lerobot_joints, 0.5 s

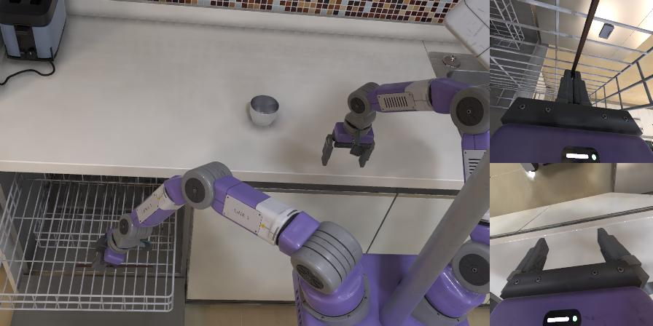R joints -35 43 -7 99 -17 50 41, 428 35 945, 0 0 -100, 0 100 0, 94. L joints 45 78 -35 63 -18 4 67, 288 697 608, 0 50 -87, -100 -1 0, 6. Torso joints 210. Camera -570 483 2052, 66 -12 -75, -4 -99 12
{"right_j1.pos": -34.7, "right_j2.pos": 42.6, "right_j3.pos": -7.3, "right_j4.pos": 99.2, "right_j5.pos": -16.6, "right_j6.pos": 49.5, "right_j7.pos": 40.8, "right_grip.pos": 100, "left_j1.pos": 44.7, "left_j2.pos": 78.2, "left_j3.pos": -35.0, "left_j4.pos": 63.0, "left_j5.pos": -17.7, "left_j6.pos": 4.2, "left_j7.pos": 67.0, "left_grip.pos": 6, "t1.pos": 210.4}

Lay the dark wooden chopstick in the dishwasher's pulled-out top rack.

{"right_j1.pos": -34.7, "right_j2.pos": 42.6, "right_j3.pos": -7.3, "right_j4.pos": 99.2, "right_j5.pos": -16.6, "right_j6.pos": 49.5, "right_j7.pos": 40.8, "right_grip.pos": 100, "left_j1.pos": 46.7, "left_j2.pos": 83.3, "left_j3.pos": -35.1, "left_j4.pos": 56.6, "left_j5.pos": -16.8, "left_j6.pos": 5.3, "left_j7.pos": 67.4, "left_grip.pos": 7, "t1.pos": 210.4}
